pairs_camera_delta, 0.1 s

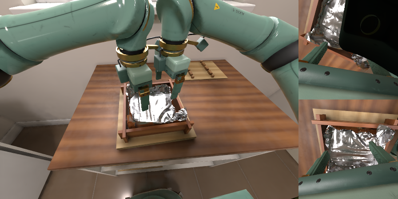R 60 -52 361, 0 64 77, 42 70 -58, 100. L -36 -15 331, 0 64 77, 42 70 -58, 100. Base. Head -10 50. Camera 374, 0 -64 -77

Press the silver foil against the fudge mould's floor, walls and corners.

R: position x=+2 y=+12 z=+4 rotation rx=+0.0 ry=+5.8 rz=+6.9 | L: position x=-2 y=-3 z=+16 rotation rx=+0.0 ry=+5.4 rz=+7.2 | base forward=+0 left=+0 turn_left=+0.0 | head pan=+0.1 tilt=+0.0
